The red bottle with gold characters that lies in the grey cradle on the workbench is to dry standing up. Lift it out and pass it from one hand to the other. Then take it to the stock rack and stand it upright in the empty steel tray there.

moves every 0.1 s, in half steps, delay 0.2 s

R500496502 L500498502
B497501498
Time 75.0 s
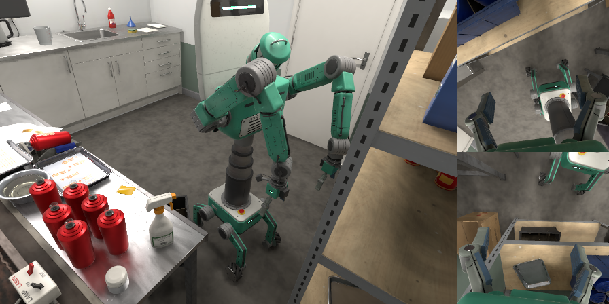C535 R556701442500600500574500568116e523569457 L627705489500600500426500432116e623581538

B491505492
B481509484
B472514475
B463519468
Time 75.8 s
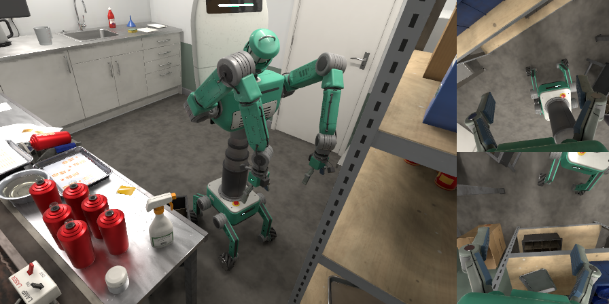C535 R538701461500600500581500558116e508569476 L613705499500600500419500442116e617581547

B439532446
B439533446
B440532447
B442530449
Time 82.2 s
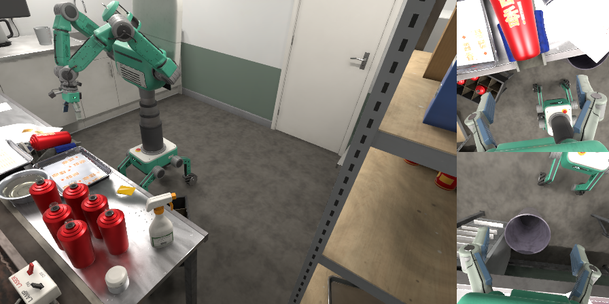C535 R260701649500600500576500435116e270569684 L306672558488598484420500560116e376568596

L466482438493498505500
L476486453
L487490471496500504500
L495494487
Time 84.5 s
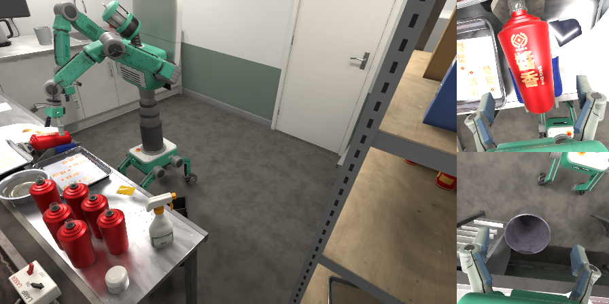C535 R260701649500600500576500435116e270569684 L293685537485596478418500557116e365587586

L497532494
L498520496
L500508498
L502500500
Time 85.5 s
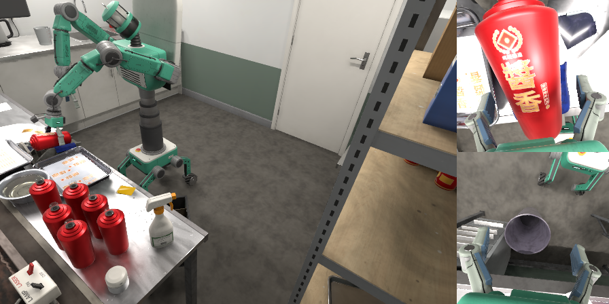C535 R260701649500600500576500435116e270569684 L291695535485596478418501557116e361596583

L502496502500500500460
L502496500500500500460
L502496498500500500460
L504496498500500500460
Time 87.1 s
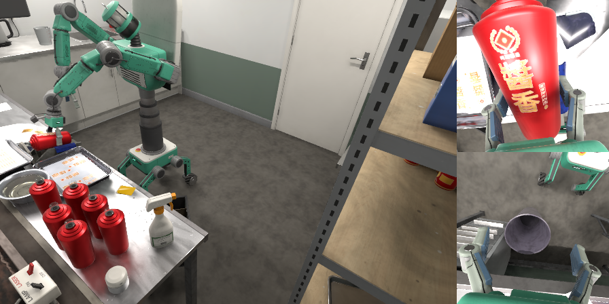C535 R260701649500600500576500435116e270569684 L291695535485596478418500557075e361596583

R514470485500518480500 L510430517497506510500
R516464483499522474500 L512412521494512516500
R516464479499524472500 L514408523492518521500
R516464479499526472500 L513422529491522525500
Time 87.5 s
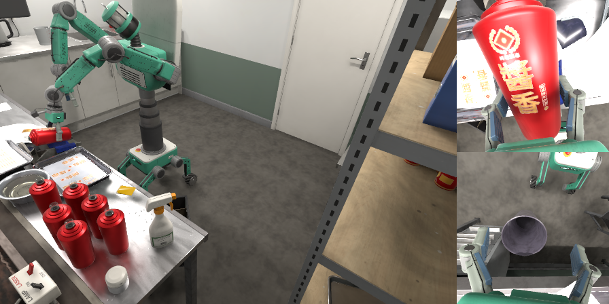C535 R261697646510599499569493428116e264569690 L292687536481596477419498558075e366588584

R518462478499526474500 L511444533491522527500
R516462477501526474500 L504466537491522527500
R516462477501526472500 L502480540491524527500
R516462479499526472500 L502490542491524527500
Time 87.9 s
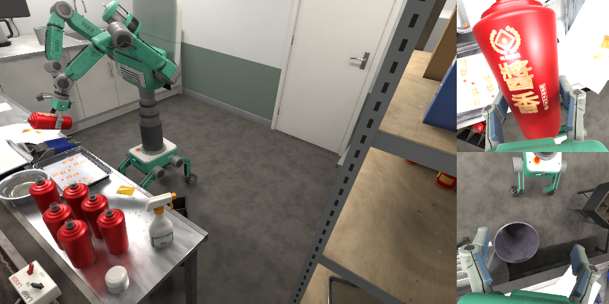C535 R264689642529595495552479417116e255572699 L294672542462589475429489570075e378574587

R516462479499524472500 L502490542491524529500
R516462477499524472500 L504490543491524529500
R516462477499526472500 L502488542491524529500
R516462477499526472500 L502490542491524529500
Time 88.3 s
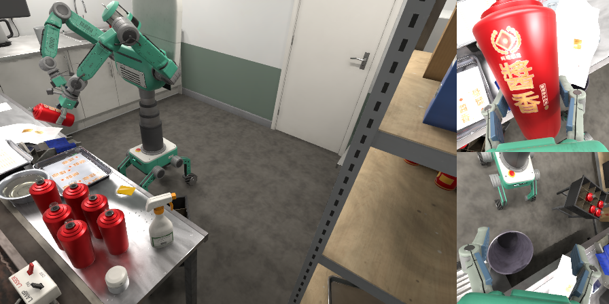C535 R267682637546588488531471409116e249575705 L294670551440577478446481582075e385569587

R516462479499526474500 L502490544491524529500
R516462477499526474500 L502492544491524527500e504514480
R516462477499524472500 L504492545491524527500e502518478
R516462479499524472500 L504496545491524529500e501526470
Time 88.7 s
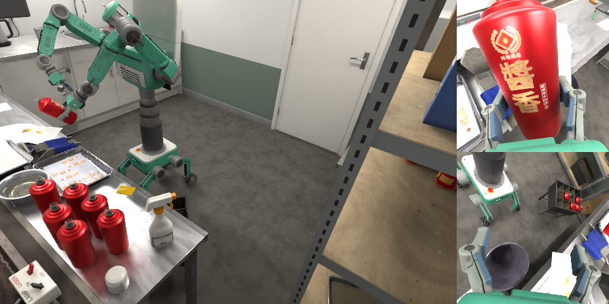C535 R270674632560577477507467406116e244578710 L294668560422561486466478591075e388569584

R516462479499526472500 L503502547491522529500e498534464
R516462477499526472500 L503508549491524529500e492542461
R516462477499526474500 L503510551491524529500e488548461
R516460477499526474500 L503512551491524529500
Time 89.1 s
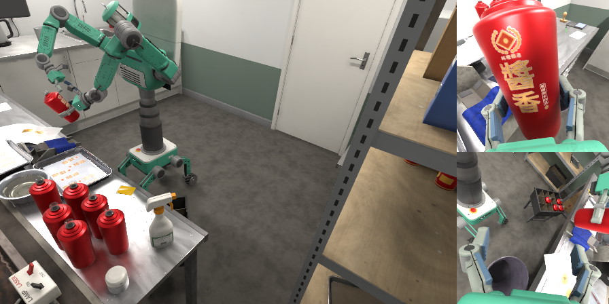C535 R273667627569563465482468407116e240582715 L294668569410543496487480597075e388573580

R516460477499526472500 L503512553491524529500
R514462479499526472500 L505512553491524529500
R514462479499524474500 L503512551491524527500
R514460477497524474500 L503512549491522527500
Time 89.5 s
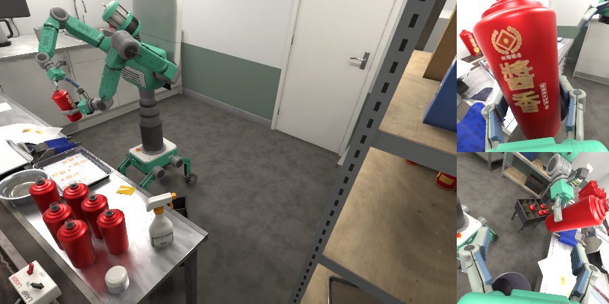C535 R276659622572549451459474413116e237585720 L294672580403523511508486599075e385583572

R516460477497526472500 L503512547491522525500
R516462477499526472500 L504508537492516521500
R514462479499526474500 L504504524495510514500
R514462479499524474500 L505500513499506508500
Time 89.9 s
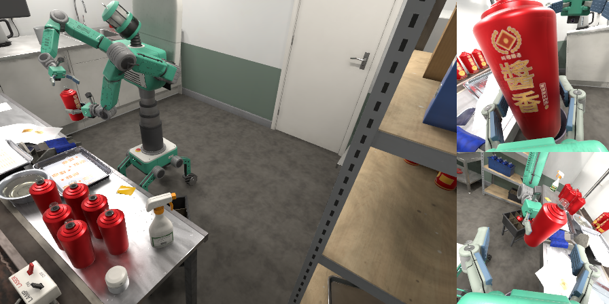C535 R279651617570534437439483423116e233591725 L294675590404505526526496597075e381595567

R514466483498522476500
R509474487500516482500 L502494500500500500500
R507482493499510490500
R506490497498506496500
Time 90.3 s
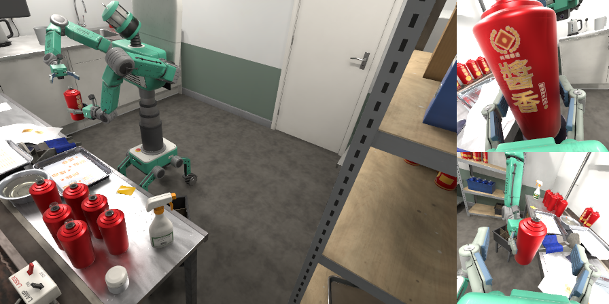C535 R281644612563521425424496435116e229598728 L294676593405499531531500595075e379599566

L504496500
hold
R504496500
hold
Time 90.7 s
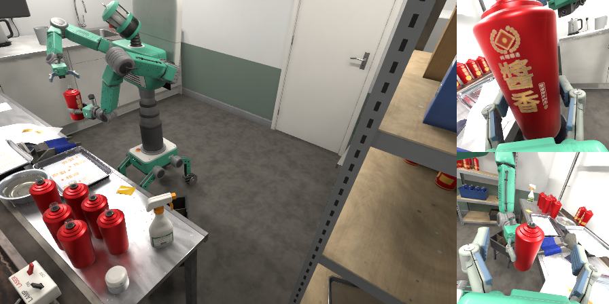C535 R282642611560518422421500439116e228602730 L294676593405500531531500595075e379599566

hold
R504496500
R506494501
R508494501
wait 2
R504498498500500500488 L502496498
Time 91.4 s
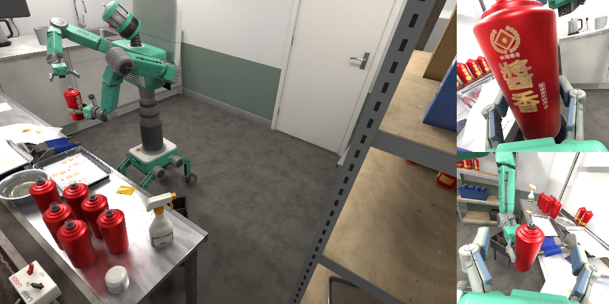C535 R282642611560518422421500439116e228602730 L294676593405500531531500595075e379599566

R513500487
R525504470500500502460
R541510450500500502460
R552514437500500502471
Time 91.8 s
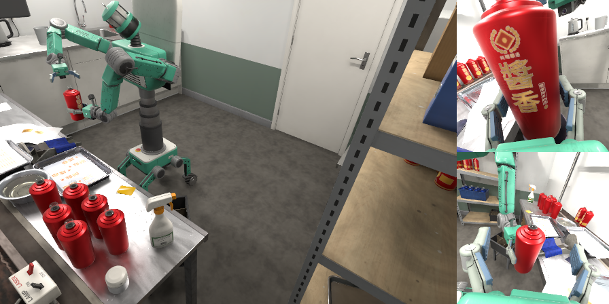C535 R284642609560518422421500439107e228602728 L294676593405500531531500595075e379599566

R550514439
R543510450498500502500
R529504467
R520500480
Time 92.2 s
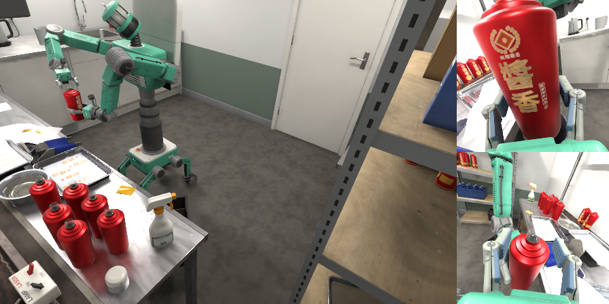C535 R293646597560518422421499438068e227609714 L294676593405500531531500595075e379599566

R511498491
R506498499500500500503
R504498502500500500503
R504498502500500500460
